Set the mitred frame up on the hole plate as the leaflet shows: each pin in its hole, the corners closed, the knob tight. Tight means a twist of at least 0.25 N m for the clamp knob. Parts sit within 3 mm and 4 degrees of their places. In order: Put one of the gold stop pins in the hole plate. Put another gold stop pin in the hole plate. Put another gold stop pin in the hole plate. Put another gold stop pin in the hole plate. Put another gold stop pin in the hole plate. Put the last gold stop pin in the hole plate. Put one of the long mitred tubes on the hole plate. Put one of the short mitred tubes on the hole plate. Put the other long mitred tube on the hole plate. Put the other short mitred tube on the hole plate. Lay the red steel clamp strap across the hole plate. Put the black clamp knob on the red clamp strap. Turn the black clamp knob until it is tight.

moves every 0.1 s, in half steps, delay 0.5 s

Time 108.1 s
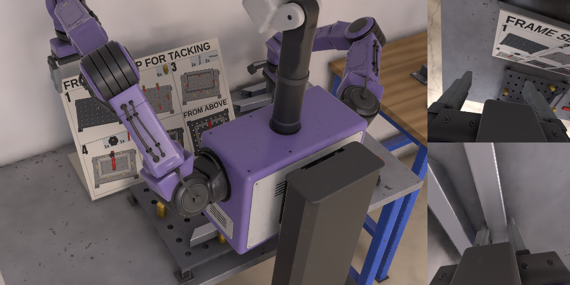C542 R556805651500600499543500410030e607709597 L418718547500600499583501556094e453656471

R532440409
R536456396
R538470388
R537478388
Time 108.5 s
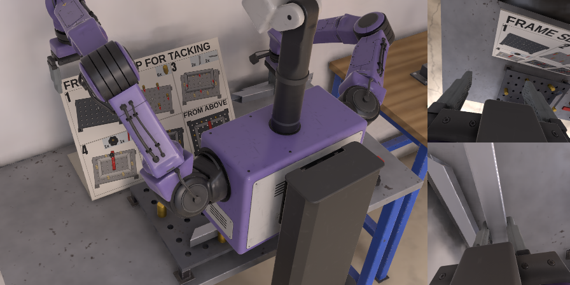C542 R557793648499600500543500410030e612704595 L418718547500600499583500556094e453656471

R530482389498498499500
R519484389
R502488389498496499500
R486490391
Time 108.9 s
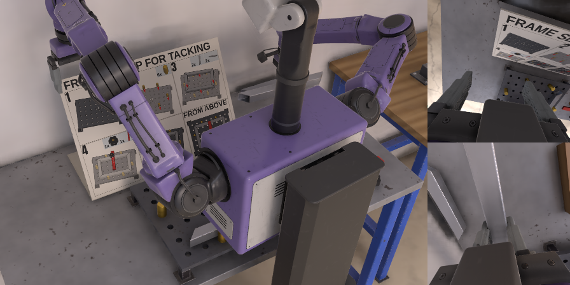C542 R563784634500600500543500410030e625701588 L418718547500600499583500556094e453656471

R465492395
R447492401500498500500e483466517
R427494413
R412496419500496500500
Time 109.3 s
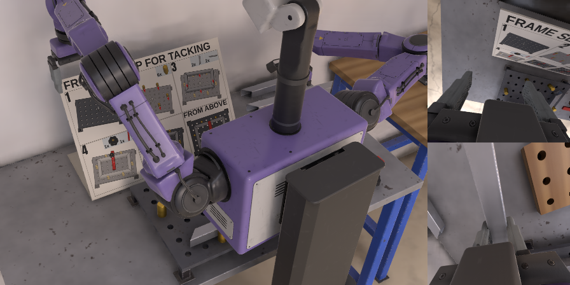C542 R568782616500600500543500410030e640710578 L418718547500600499583500556094e453656471

R402498426
R399496429497496501500
R400498432
R402500433499496504500
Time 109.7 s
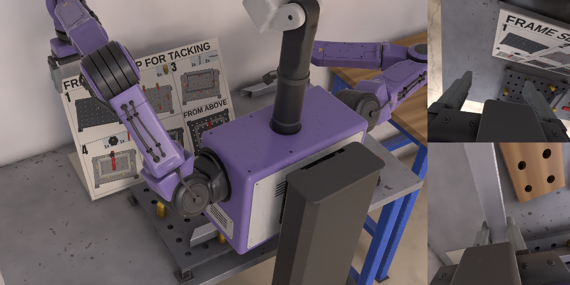C542 R562781600500600500544500410030e643715576 L418718547500600499583501556094e453656471

R403502431499496502500
R405500430499496502500
R407498426499496502500
R408496424
